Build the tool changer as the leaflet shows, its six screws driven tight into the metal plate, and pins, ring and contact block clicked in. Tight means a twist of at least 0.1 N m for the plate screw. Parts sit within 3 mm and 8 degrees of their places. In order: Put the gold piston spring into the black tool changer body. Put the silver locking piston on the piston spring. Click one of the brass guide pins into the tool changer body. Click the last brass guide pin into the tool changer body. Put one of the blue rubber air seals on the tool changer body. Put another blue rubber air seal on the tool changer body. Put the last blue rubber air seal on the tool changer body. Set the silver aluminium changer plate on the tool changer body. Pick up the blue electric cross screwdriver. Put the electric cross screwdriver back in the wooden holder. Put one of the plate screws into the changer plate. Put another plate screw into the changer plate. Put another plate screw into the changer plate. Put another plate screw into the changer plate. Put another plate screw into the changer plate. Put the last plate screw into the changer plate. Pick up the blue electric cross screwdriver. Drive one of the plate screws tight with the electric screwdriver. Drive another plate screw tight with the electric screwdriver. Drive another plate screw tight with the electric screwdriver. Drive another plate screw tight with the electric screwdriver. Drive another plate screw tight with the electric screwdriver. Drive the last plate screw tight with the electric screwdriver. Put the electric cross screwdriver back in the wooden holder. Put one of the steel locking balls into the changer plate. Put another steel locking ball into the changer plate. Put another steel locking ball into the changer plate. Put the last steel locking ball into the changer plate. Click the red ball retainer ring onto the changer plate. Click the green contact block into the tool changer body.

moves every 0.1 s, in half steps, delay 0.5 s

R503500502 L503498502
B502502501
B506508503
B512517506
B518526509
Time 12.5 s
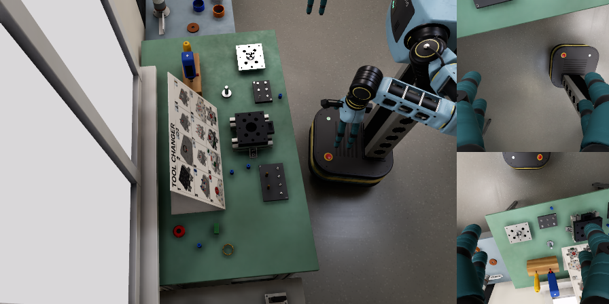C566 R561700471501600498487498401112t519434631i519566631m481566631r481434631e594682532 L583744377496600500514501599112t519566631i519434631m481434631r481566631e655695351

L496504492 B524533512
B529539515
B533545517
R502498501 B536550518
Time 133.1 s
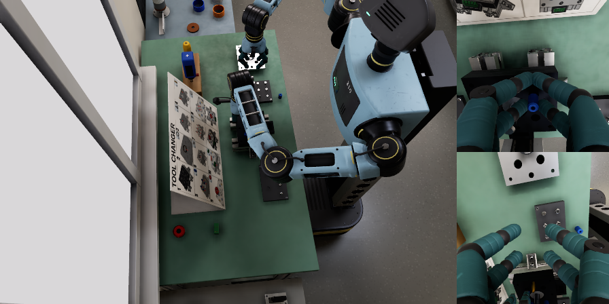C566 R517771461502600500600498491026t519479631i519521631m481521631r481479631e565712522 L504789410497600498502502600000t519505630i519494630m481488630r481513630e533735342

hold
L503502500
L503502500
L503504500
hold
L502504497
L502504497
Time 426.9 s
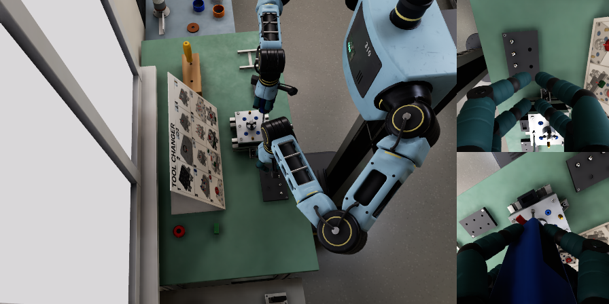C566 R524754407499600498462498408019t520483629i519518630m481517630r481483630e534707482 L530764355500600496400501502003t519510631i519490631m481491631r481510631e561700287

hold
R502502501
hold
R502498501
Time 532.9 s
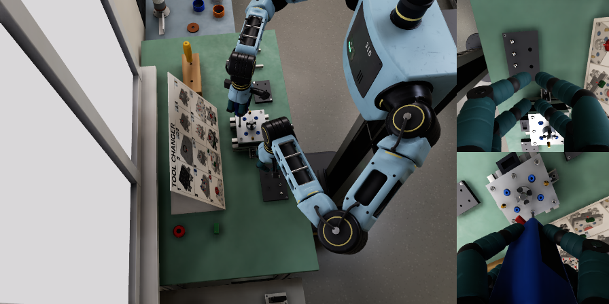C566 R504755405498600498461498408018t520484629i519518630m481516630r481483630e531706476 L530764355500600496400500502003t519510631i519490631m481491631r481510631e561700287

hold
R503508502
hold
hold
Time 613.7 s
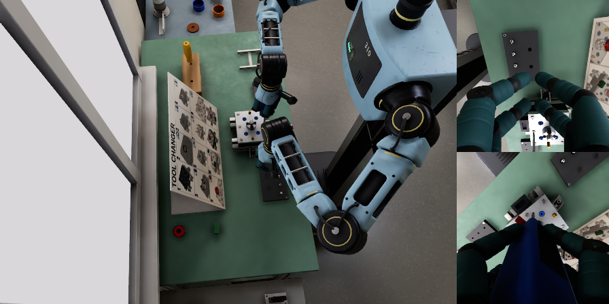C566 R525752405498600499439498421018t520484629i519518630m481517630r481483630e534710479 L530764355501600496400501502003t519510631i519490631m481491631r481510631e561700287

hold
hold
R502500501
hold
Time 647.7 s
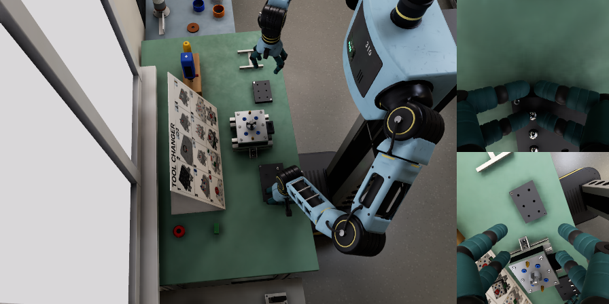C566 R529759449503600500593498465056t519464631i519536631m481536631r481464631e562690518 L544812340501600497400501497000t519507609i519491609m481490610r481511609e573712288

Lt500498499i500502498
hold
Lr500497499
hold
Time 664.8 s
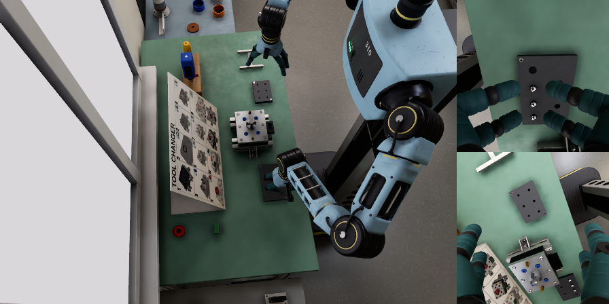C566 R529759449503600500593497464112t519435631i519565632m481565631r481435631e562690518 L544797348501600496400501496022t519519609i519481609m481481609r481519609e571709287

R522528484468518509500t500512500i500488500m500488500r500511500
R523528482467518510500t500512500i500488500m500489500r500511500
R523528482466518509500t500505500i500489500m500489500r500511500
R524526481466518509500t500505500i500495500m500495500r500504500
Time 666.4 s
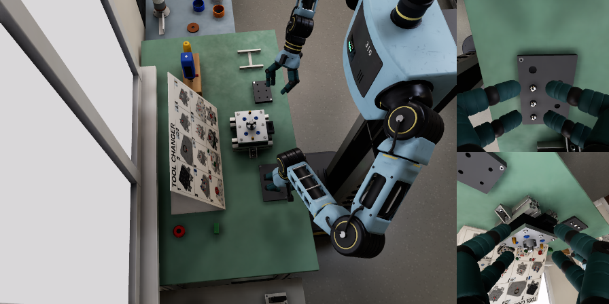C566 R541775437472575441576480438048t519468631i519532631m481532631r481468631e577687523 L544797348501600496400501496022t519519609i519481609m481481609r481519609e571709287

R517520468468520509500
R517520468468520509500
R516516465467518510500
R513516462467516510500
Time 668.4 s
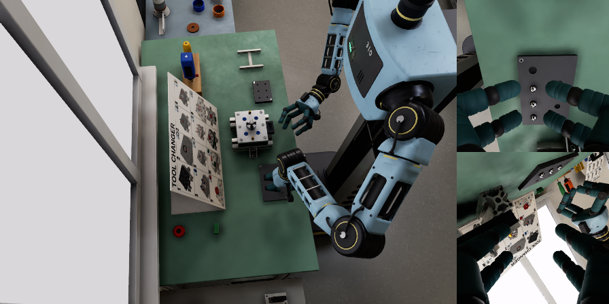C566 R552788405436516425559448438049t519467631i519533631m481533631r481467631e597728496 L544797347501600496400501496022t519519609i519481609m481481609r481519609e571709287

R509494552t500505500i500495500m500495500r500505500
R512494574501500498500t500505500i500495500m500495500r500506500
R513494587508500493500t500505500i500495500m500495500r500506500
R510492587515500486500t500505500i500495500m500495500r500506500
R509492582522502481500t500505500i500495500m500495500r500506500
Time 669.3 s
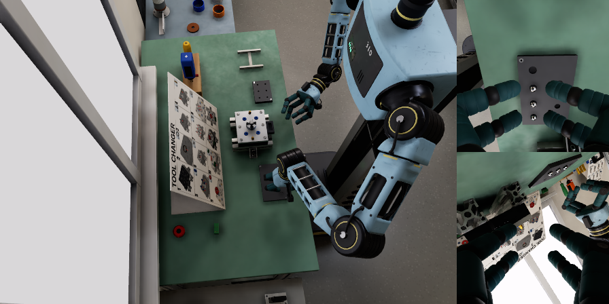C566 R553787420437523426557449436032t519476631i519525631m481525631r481476631e595719506 L544797348501600496400501496022t519519609i519481609m481481609r481519609e571709287

R518496573526500475500t500505500i500495500m500495500r500506500
R523502570526502475500t500505500i500495500m500495500r500506500
R527506568526502475500t500505500i500495500m500495500r500506500
R531508568528502476500t500505500i500495500m500495500r500506500
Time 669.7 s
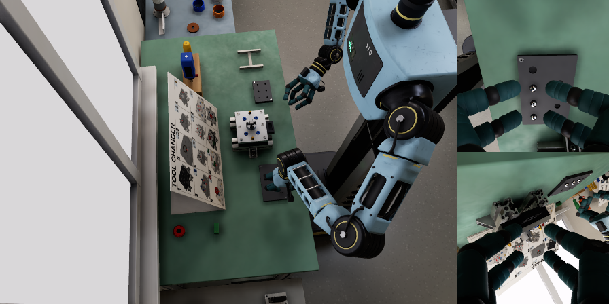C566 R555786433441543432549452427021t519482631i519519631m481519631r481482631e595706516 L544797348501600496400501496022t519519609i519481609m481481609r481519609e571709287

R533510570529500474500t500505500i500495500m500495500r500506500
R535514566529500474500t500505500i500495500m500495500r500505500
R538518563528502473500t500505500i500495500m500495500
R542520561528502473500i500495500m500495500
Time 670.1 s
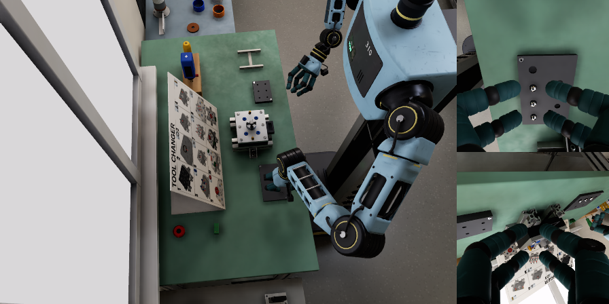C566 R559786447450565442540458419008t519489631i519513631m481513631r481490631e591694522 L544797348501600496400501496022t519519609i519481609m481481609r481519609e571709287

R543522562529502474500t500503498i500496498m500495498r500506497
R543526560529500474500t500512493i500482490m500481490r500519489
R542532557529500474500t500522486i500468478m500468478r500532477
R538542553529500474500t500528481i500461468m500461467r500540466
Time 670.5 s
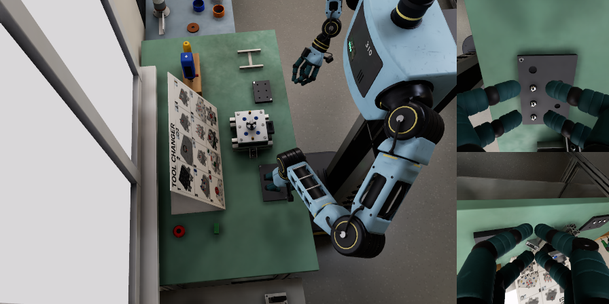C566 R564788457460579453535466413000t519494631i519509631m481509631r481494632e586685524 L544797348501600496400501496022t519519609i519481609m481481609r481519609e571709287

R532552547530502473500m500461468
R527560540530502473500
R525564534529502472500
R520570523528500473500
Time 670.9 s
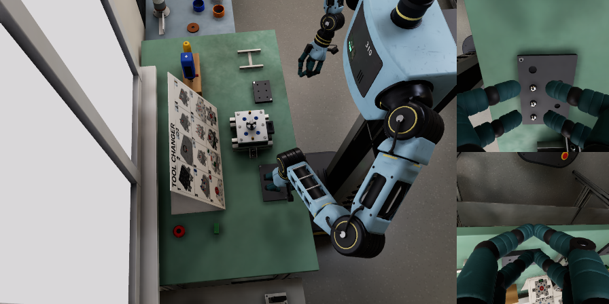C566 R570793468473591467530476408000t519496630i519506630m481506631r481496631e583682525 L544797348501600496400501496022t519519609i519481609m481481609r481519609e571709287

R514576515526500475500
R510586507522500481500
R504594505514500488500
R502602504508500493500
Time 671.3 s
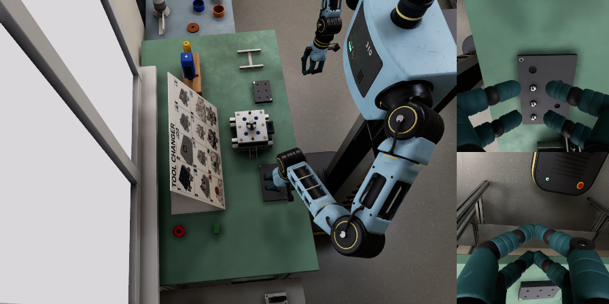C566 R575803475488598484526487404000t519497630i519506630m481506631r481497631e586688524 L544797348501600496400501496022t519519609i519481609m481481609r481519609e571709287

R499606504
R501602506
R501592508
R501576508
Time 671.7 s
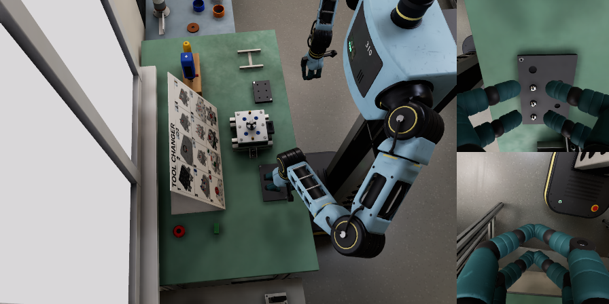C566 R577818477500600497525497403000t519497630i519506630m481506631r481497631e590702519 L544797348501600496400501496022t519519609i519481609m481481609r481519609e571709287

R502560507
R502542504
R503526502
R503514500
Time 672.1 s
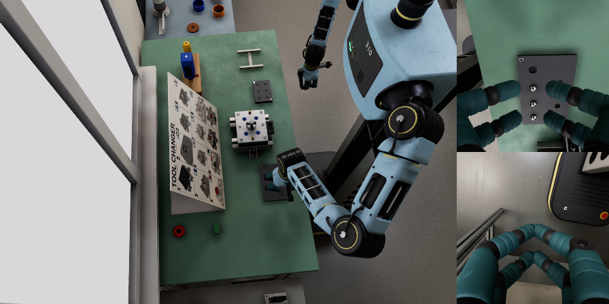C566 R577836479502600498525497403000t519497630i519506630m481506631r481497631e592716510 L544797348501600496400501496022t519519609i519481609m481481609r481519609e571709287

hold
hold
hold
Rt499525483i500462469m500462469r500538468
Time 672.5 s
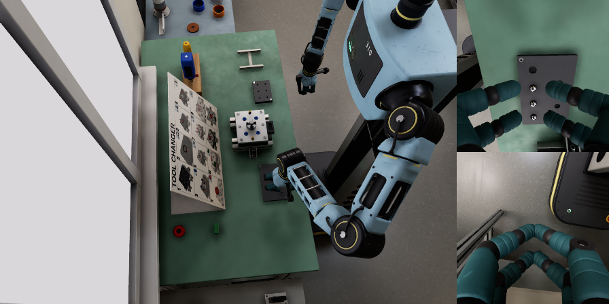C566 R577845480502600498525497403000t519497630i519506630m481506631r481497631e592722504 L544797348501600496400501496022t519519609i519481609m481481609r481519609e571709287

Rt499508496i500478488m500478488r500521487
Rt500469507i500522506m500523506r500476506
Rt500448505i500555502m500554502r500443502
Rt500444501i500557501m500557500r500441500
Rt500460495i500546496m500545496r500453496
Rt500481495
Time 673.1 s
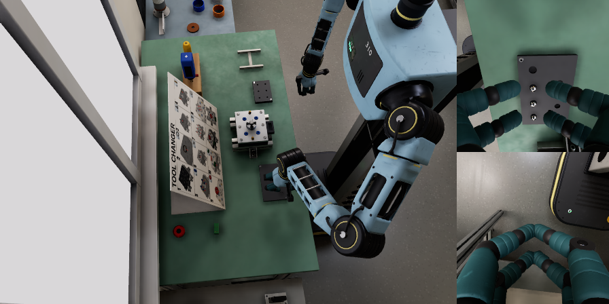C566 R577846480502600498525498403000t519497630i519506630m481506631r481496631e592722504 L544797348501600496400501496022t519519609i519481609m481481609r481519609e571709287

hold
hold
Rm500502499
hold
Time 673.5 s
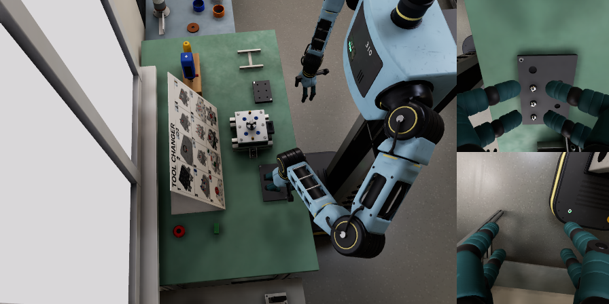C566 R577846480502600498525498403099t519441634i519556634m481556634r481444634e592722504 L544797348501600496400501496022t519519609i519481609m481481609r481519609e571709287

hold
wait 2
R500500500
hold
hold
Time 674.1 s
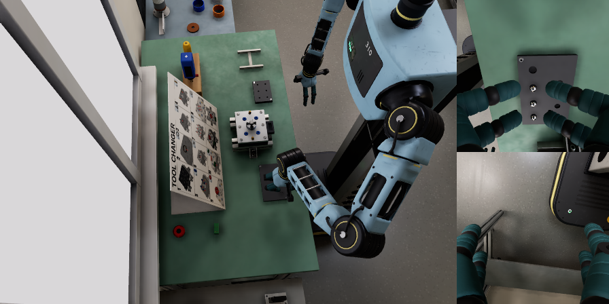C566 R577846480502600498525498403112t519434631i519566631m481566631r481434632e592722504 L544797348501600496400501496022t519519609i519481609m481481609r481519609e571709287

hold
R502488501
R499472504
R500448513
R500426520499502502500
R502406524502512504500
R500394523502524507500
R503390522503534510500
R505388524504540511500
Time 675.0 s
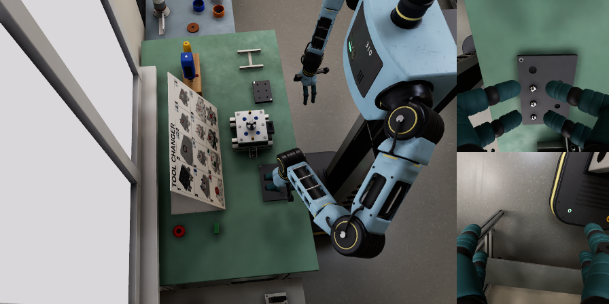C566 R577841480502600498525498403112t519434631i519566631m481566631r481434632e592719507 L544797348501600496400501496022t519519609i519481609m481481609r481519609e571709287

R506388525504540511500
R504388525504542511500
R500388527503540512500
R496390529505542514500
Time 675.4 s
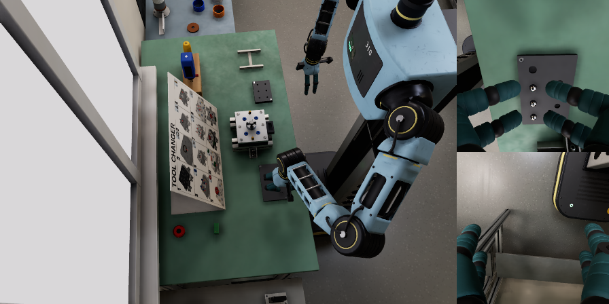C566 R577824485498600500514500401112t519434631i519566631m481566631r481434631e592705517 L544797348501600496400501496022t519519609i519481609m481481609r481519609e571709287

R488394533505540514500
R478402539504542511500
R467414548504542511500
R455426556506542512500
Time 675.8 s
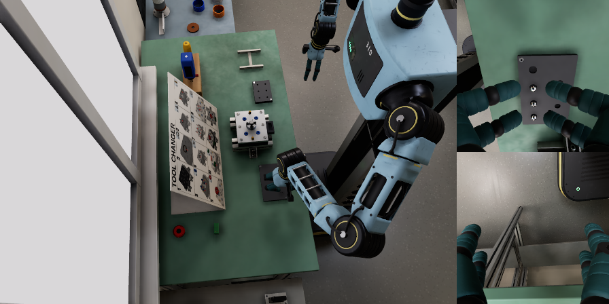C566 R578804490492600504489503401112t519434631i519566631m481566631r481434631e587687524 L544797348501600496400501496022t519519609i519481609m481481609r481519609e571709287

R443440562506540512500
R435450566506542512500
R427458570506542512500
R423460572506542512500
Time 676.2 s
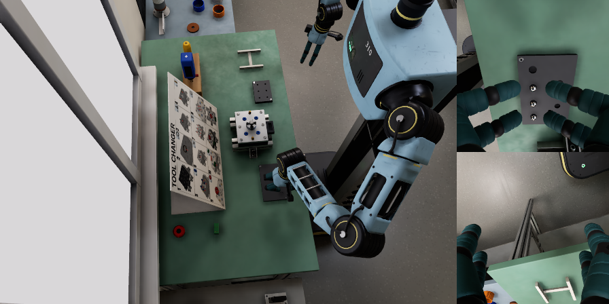C566 R574787497487599509464504407112t519434631i519566631m481566631r481434631e572668523 L544797348501600496400501496022t519519609i519481609m481481609r481519609e571709287

R418464573506540512500
R415468574506540512500
R415470574506540512500
R418468573506540512500
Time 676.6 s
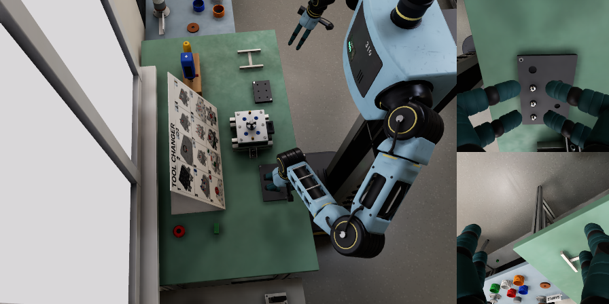C566 R564778509484597516442504419112t519434631i519566631m481566631r481434631e566655519 L544797348501600496400501496022t519519609i519481609m481481609r481519609e571709287

R423470570506538512500
R429472564504536511500
R442476554503530510500
R456478542504524508500
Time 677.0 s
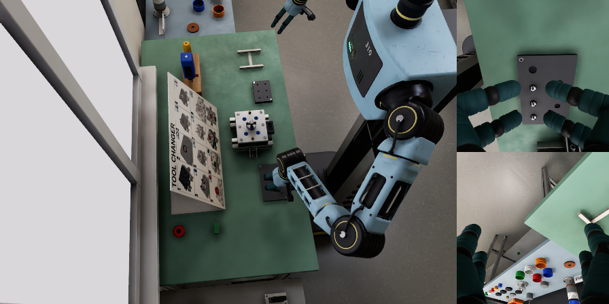C566 R550772522482596524424502435112t519434631i519566631m481566631r481434631e564647516 L544797348501600496400501496022t519519609i519481609m481481609r481519609e571709287

R471482528504516505500
R484488518502510504500
R493494510
hold
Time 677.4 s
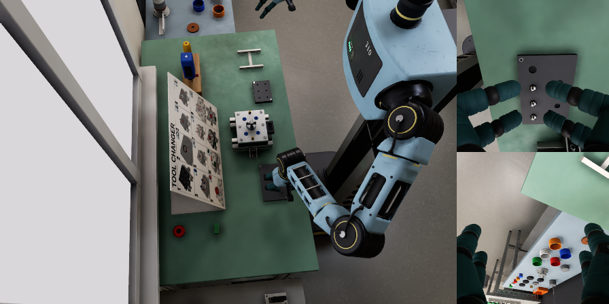C566 R537767534483594530411498454112t519434631i519566631m481566631r481434631e559644512 L544797348501600496400501496022t519519609i519481609m481481609r481519609e571709287

hold
R501498498
hold
hold
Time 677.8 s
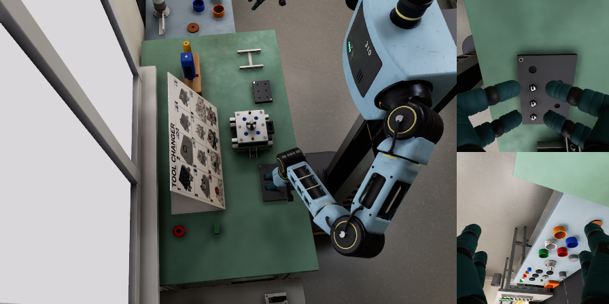C566 R533765538483593532408496461112t519434631i519566631m481566631r481434631e556643510 L544797348501600496400501496022t519519609i519481609m481481609r481519609e571709287

Re510502507
Re527506518
Re544508528
Re552514531
Re556516532
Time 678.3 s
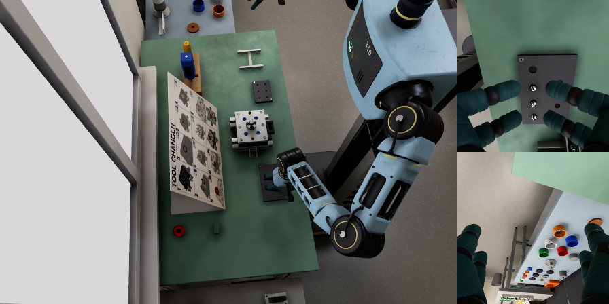C566 R533765538483593532408496461112t519434631i519566631m481566631r481434631e556643510 L544797348501600496400501496022t519519609i519481609m481481609r481519609e571709287

R503498500e559522532
Re560524530
R500500490500498500500
R497500478500492500500
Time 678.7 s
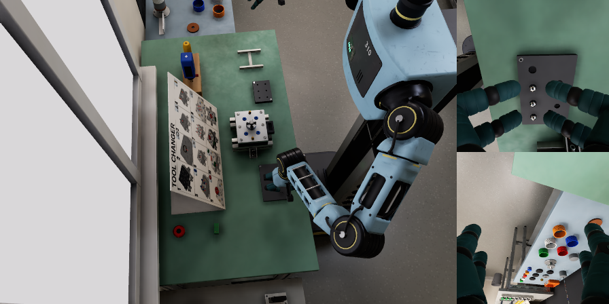C566 R533765538483593532408496461112t519434631i519566631m481566631r481434631e563644514 L544797348501600496400501496022t519519609i519481609m481481609r481519609e571708287

R491498458501482498500
R481496438500472497500
R474494418500464497500
R469496407498458496500
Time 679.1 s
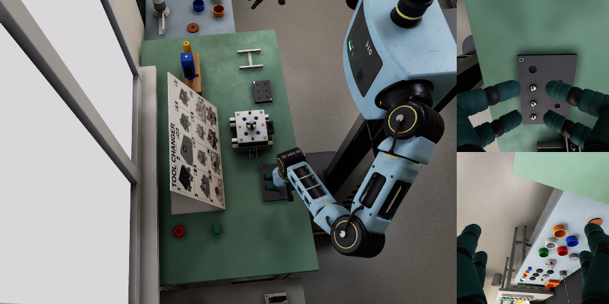C566 R533765538483593532408496461112t519434631i519566631m481566631r481434631e572647519 L544797348501600496400501496022t519519609i519481609m481481609r481519609e571708287

R469496402498456496500
R467498403498454496500
R467498400497454498500
R465500399497454498500
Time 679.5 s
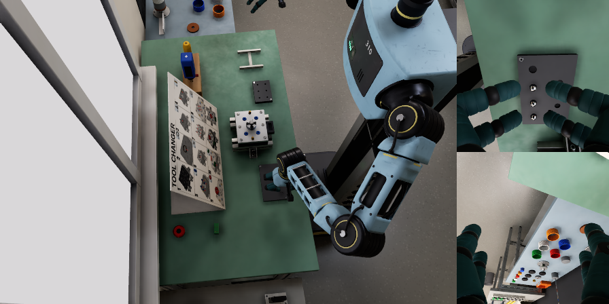C566 R530765531480593530413498451112t519434631i519566631m481566631r481434631e572648519 L544797348501600496400501496022t519519609i519481609m481481609r481519609e571708287

R468504396497454498500
R474508398498454496500
R475512396496454495500
R473512400497454498500e552650521
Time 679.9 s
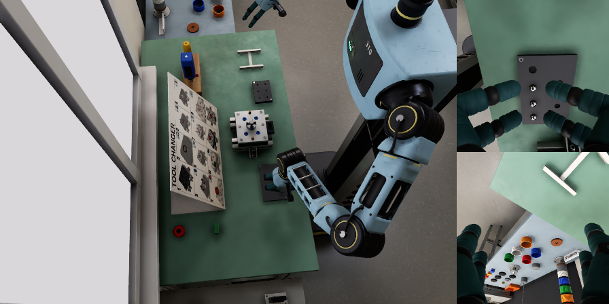C566 R524764514476594523429499429112t519434631i519566631m481566631r481434631e571651520 L544797348501600496400501496022t519519609i519481609m481481609r481519609e571708287

R469514407497456498500
R467514408497456498500
R463518405497456498500
R463520400497454498500
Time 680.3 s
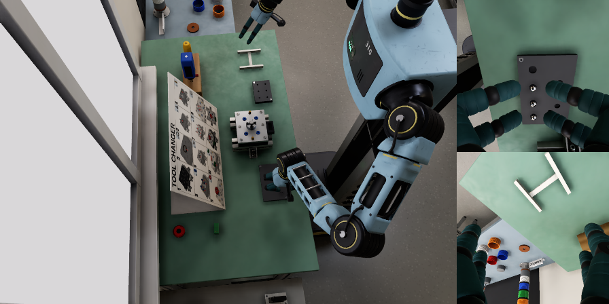C566 R518765496473595515452500412112t519434631i519566631m481566631r481434631e571663523 L544797348501600496400501496022t519519609i519481609m481481609r481519609e571708287

R464522398497454498500
R467524403498454496500
R472524407498458499500
R474520411498466499500
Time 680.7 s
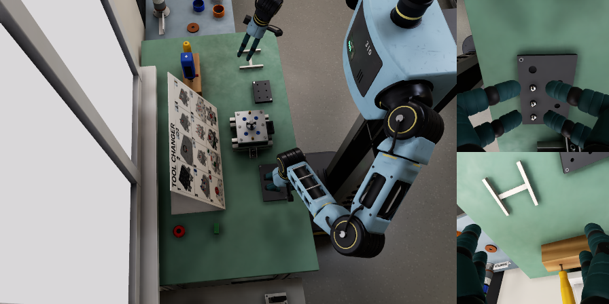C566 R512768480473596506476499403112t519434631i519566631m481566631r481434631e581695521 L544796348501600496400501496022t519519609i519481609m481481609r481519609e571708287

R478516419498478499500
R480514430
R484512448
R489508464499498502500
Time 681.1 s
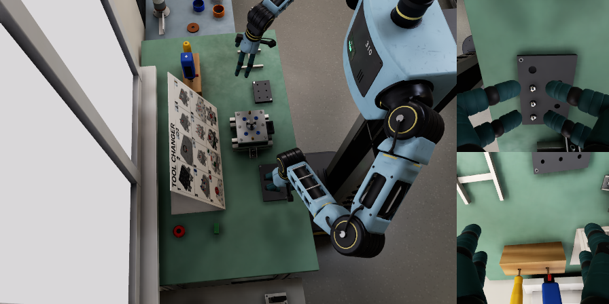C566 R505772462475597498504498400112t519434631i519566631m481566631r481434631e576712511 L543797348501600496400501496022t519519609i519481609m481481609r481519609e571708287

hold
R500500493
hold
hold
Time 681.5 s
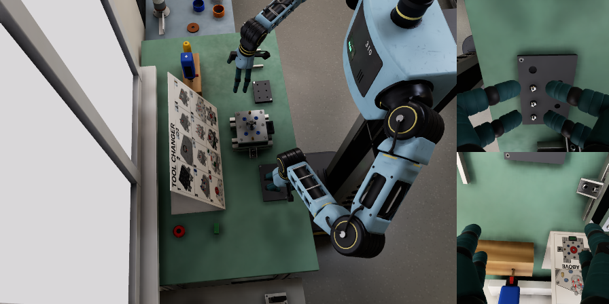C566 R501776449477597494516498401112t519434631i519566631m481566631r481434631e570720502 L544797348501600496400501496022t519519609i519481609m481481609r481519609e571708287

hold
R504498501500498500500 L500500500500502500500t500499499i500501499m500501499r500499499
R506494502500492500500 L499500502500506500500t500497499i500504498m500504498r500496498
R515492504501484498500 L499500502500510500500t500499500i500502500m500501500r500499500
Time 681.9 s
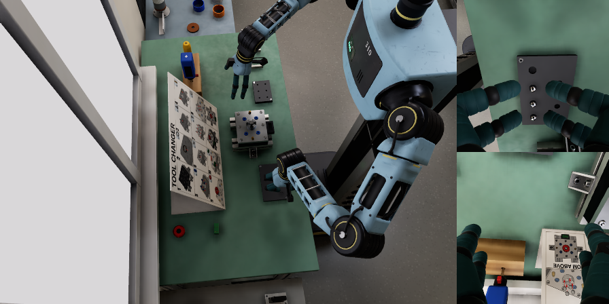C566 R499776445476597494517498402112t519434631i519566631m481566631r481434631e569721501 L544797347501600496400501496022t519519609i519481609m481481609r481519609e571708287

R521492506501476498500 L498498503500514500500t500498500i500504499m500503499r500497499
R527490508502470497500 L498498503500520500500t500501501i500499501m500499501r500501501
R530486507502466497500 L498498503500526500500t500499500i500502500m500502500r500498500
R530484507502466497500 L497498500500532500500i500499501m500500501r500500501
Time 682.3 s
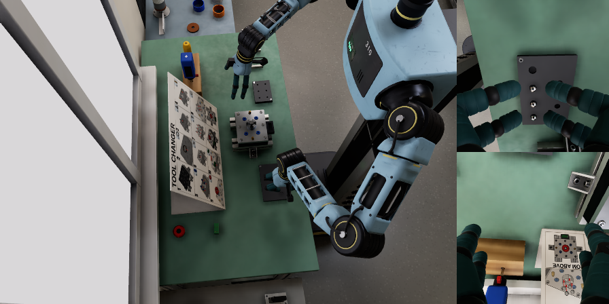C566 R500776445476597493519498402112t519434631i519566631m481566631r481434631e569721501 L543797348501600496400501498020t519518608i519482608m481482608r481518608e571708287

R531486506502464497500 L496498499500536500500m500500501r500500501
R530486507502464497500 L494498501500538500500
R530488507502464497500 L496498502502538501500
R530488507502464497500 L496500502505538504500
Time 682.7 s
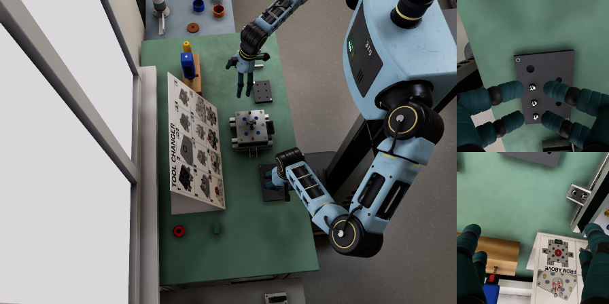C566 R503775446479597491535499406112t519434631i519566631m481566631r481434631e570717505 L543797348501600496400501509018t519518609i519484608m481483608r481517608e570708287

R532488507502464497500 L496500502508538509500
R532486507502464497500 L496500502512538511500
R532486507501464498500 L498500503513538512500
R531486506502464497500 L496500505515538514500
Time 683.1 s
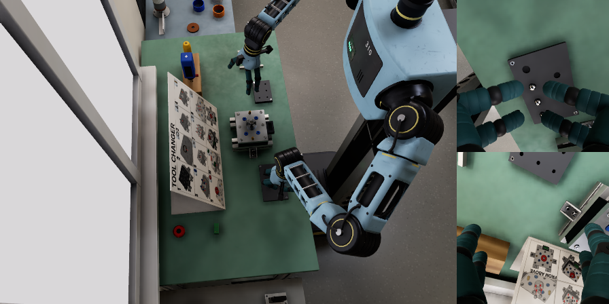C566 R508772447483598488554499416112t519434631i519566631m481566631r481434631e571712510 L541796348500600497405501531017t519517609i519484609m481483609r481517609e569707288

R531486506502464497500 L495502506515538514500
R529484504502464497500 L495502506515538514500
R531486506502466497500 L496502505512536514500
R531486506502466497500 L496500505512536517500
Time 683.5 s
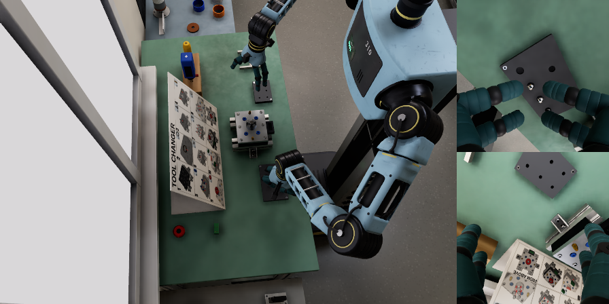C566 R514770448487598486571499430112t519434631i519566631m481566631r481434631e572707513 L540797348494600503415494552017t519517609i519483609m481483609r481517609e570706286

R532486504502464497500 L497500508511536518500
R532486504502464497500 L497500508511538518500
R530484503502464497500 L498500506511536518500e502488491
R528486506502466497500 L498500506510536520500
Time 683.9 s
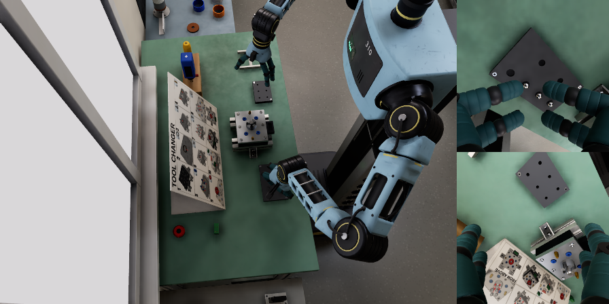C566 R519768448492599485584499447112t519434631i519566631m481566631r481434631e572702516 L538797349488598513430482569017t519517609i519483609m481483609r481517609e572704284

R525488506501468498500 L498500506509536522500
R522490507501474498500 L499500504509536522500
R519492504501480498500 L499498504509536522500
R516494502501486498500 L501500506508534523500
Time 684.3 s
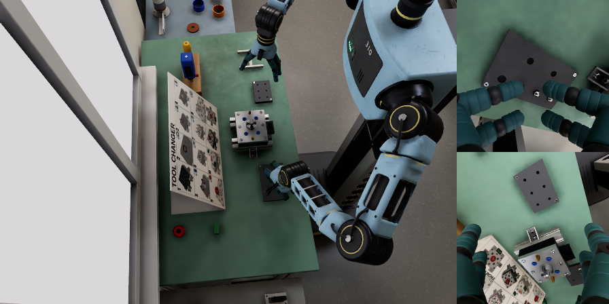C566 R524765449496599485594498466112t519434631i519566631m481566631r481434631e573698518 L537798350482596523449471581017t519517609i519483609m481483609r481517609e573702282

R510496503503490500500 L501500506506534525500
L501500506506534525500
L502500507506534525500
R503498500 L502502507506532525500
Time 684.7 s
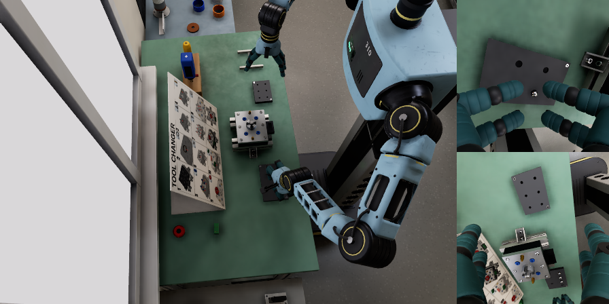C566 R528764450500599486598498482112t519434631i519566631m481566631r481434631e573695520 L536798351476591533472461588017t519517609i519483609m481483609r481517609e574701281

L504504508505532526500e521510498
L504502508506532529500
L504502505506532529500
L505500504504530531500e527512498
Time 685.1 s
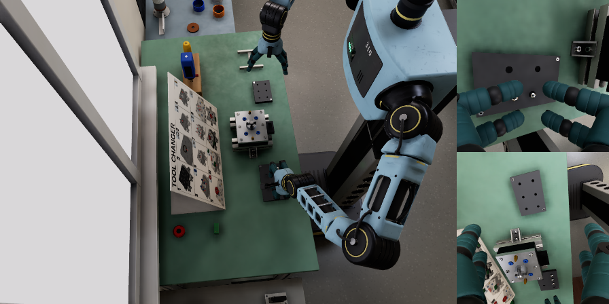C566 R530763450501599487599498487112t519434631i519566631m481566631r481434631e573694520 L535798352471586542497455589017t519517609i519483609m481483609r481517609e575700280

L502500504503530530500
L503502502503528530500
L503502502503528532500
L506504505503528532500
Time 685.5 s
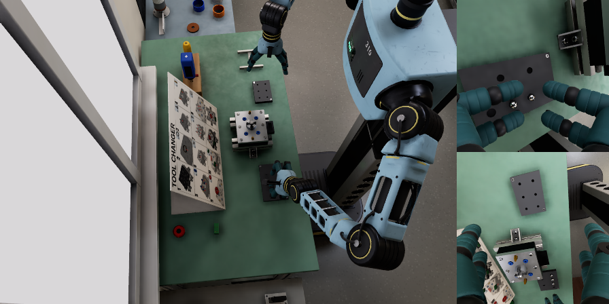C566 R530763450501599487599498486112t519434631i519566631m481566631r481434631e573694520 L535798354466579551522454586017t519517609i519483609m481483609r481517609e579702280

L506504505502526534500
L505504504502526534500
L503506502502524534500
L506506502501524536500
